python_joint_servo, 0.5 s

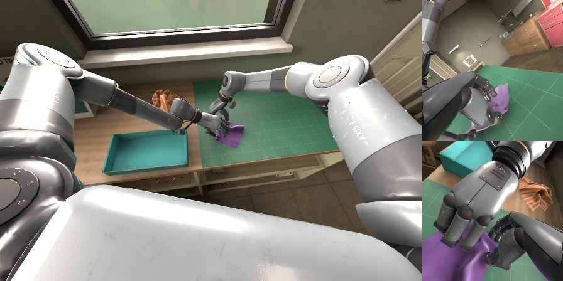R joints 92 17 -126 52 -28 48 114, 566 38 839, -6 -36 -93, -3 93 -36, 33, tips 17 22 123, 26 72 124, 6 72 125, -15 72 121. L joints 79 57 -122 102 32 25 30, 483 37 839, 5 -35 -93, -2 93 -35, 34, tips 17 -21 124, 26 -72 125, 6 -72 125, -15 -72 121. Torso joints 679. Base. Head 10 60. Camera 116 12 1416, 49 9 -87, 17 -98 0
right.servo_j([1.609, 0.301, -2.197, 0.901, -0.496, 0.837, 1.985])
right.gripper.move(0.033)
right.move_thumb(0.017, 0.022, 0.123)
right.move_index(0.026, 0.072, 0.124)
right.move_middle(0.006, 0.072, 0.125)
right.move_ring(-0.015, 0.072, 0.121)
left.servo_j([1.375, 0.992, -2.131, 1.781, 0.564, 0.431, 0.516])
left.gripper.move(0.034)
left.move_thumb(0.017, -0.021, 0.124)
left.move_index(0.026, -0.072, 0.125)
left.move_middle(0.006, -0.072, 0.125)
left.move_ring(-0.015, -0.072, 0.121)
torso.move(0.679)
base.move(0.000, 0.000, 0.000)
head.move(0.175, 1.048)

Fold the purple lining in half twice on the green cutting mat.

right.servo_j([1.657, 0.383, -2.162, 0.989, -0.490, 0.826, 2.006])
right.gripper.move(0.034)
right.move_thumb(0.017, 0.021, 0.124)
right.move_index(0.026, 0.072, 0.125)
left.servo_j([1.464, 1.059, -2.182, 1.857, 0.545, 0.400, 0.593])
left.move_index(0.025, -0.073, 0.124)
head.move(0.172, 1.046)
